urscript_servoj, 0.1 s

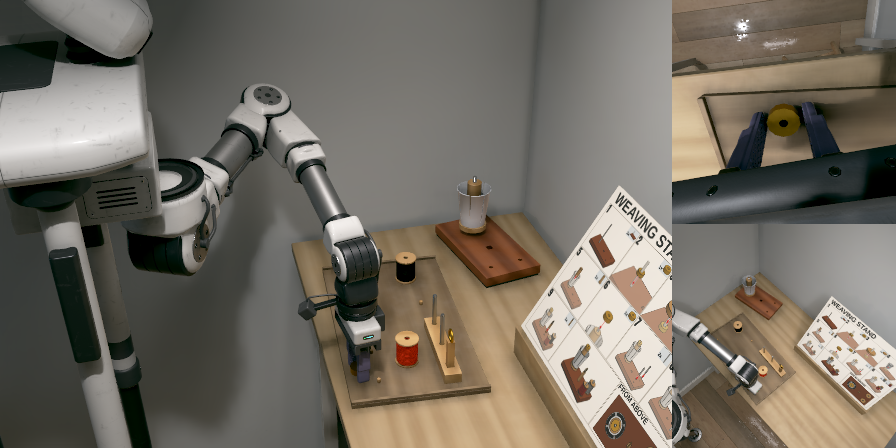R joints -62 101 110 142 99 69 -85, 528 -22 862, 0 0 -100, -10 99 0, 39. Torso joints 679. Base. Camera 278 -1185 1857, 16 85 -51, 98 -21 -4
servoj([-1.0897, 1.7691, 1.9148, 2.4843, 1.7216, 1.2077, -1.4899])
rq_move(165)
set_torso([0.679])
set_base([0.000, 0.000, 0.0000])

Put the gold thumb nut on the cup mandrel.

rq_move(172)
